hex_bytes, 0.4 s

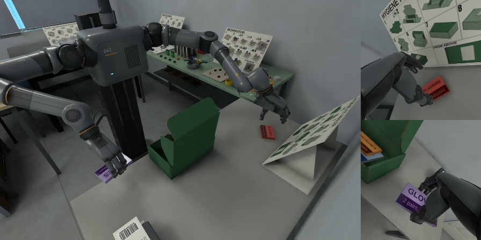R -261 550 442, 0 100 0, 78 0 -63, 59, tips 17 8 124, 27 84 125, 6 84 125, -16 85 121. L 411 559 693, 0 100 0, -98 0 22, 74, tips 17 -1 124, 28 -92 125, 6 -92 125, -17 -93 121. Base. Camera 1458, -2 62 78, 100 4 0

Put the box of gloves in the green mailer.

C5687D7FA8007F97568868008008008008008008008008008008008008008008008008008003A4800800800800800800800800800800800800800800800
